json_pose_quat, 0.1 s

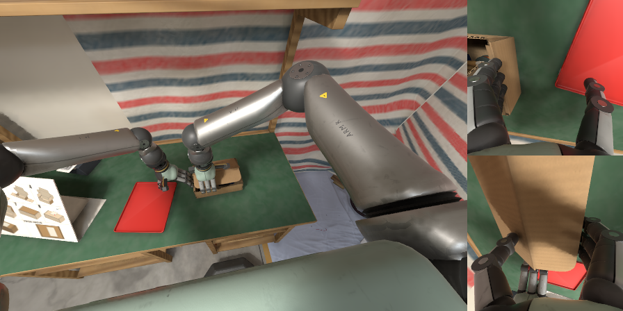R 510 38 887, 20 1 -98, -98 -3 -20, 85, tips 0 -52 145, 23 50 147, 0 50 147, -23 50 147. L 543 192 824, 0 -11 -99, -1 99 -11, 126, tips 0 73 145, 23 -72 146, 0 -72 147, -23 -72 147. Base. Head -10 50. Camera 131 -12 1486, 63 -11 -77, -17 -99 0
{"right": {"position": [0.510, 0.038, 0.887], "rotation": [0.076, -0.713, 0.694, -0.069], "gripper": 0.085, "thumb": [0.000, -0.052, 0.145], "index": [0.023, 0.050, 0.147], "middle": [0.000, 0.050, 0.147], "ring": [-0.023, 0.050, 0.147]}, "left": {"position": [0.543, 0.192, 0.824], "rotation": [0.002, -0.003, 0.999, -0.053], "gripper": 0.126, "thumb": [0.000, 0.073, 0.145], "index": [0.023, -0.072, 0.146], "middle": [0.000, -0.072, 0.147], "ring": [-0.023, -0.072, 0.147]}, "base": [0.000, 0.000, 0.000], "head": [-0.173, 0.873]}

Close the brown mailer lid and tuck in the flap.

{"right": {"position": [0.511, 0.038, 0.886], "rotation": [0.074, -0.714, 0.693, -0.068], "thumb": [0.000, -0.051, 0.145], "index": [0.023, 0.054, 0.146], "middle": [0.000, 0.053, 0.146], "ring": [-0.023, 0.054, 0.147]}, "left": {"position": [0.542, 0.193, 0.821], "rotation": [-0.001, -0.003, 0.999, -0.044], "gripper": 0.113, "thumb": [0.000, 0.072, 0.145], "middle": [0.000, -0.068, 0.148], "ring": [-0.023, -0.070, 0.147]}}
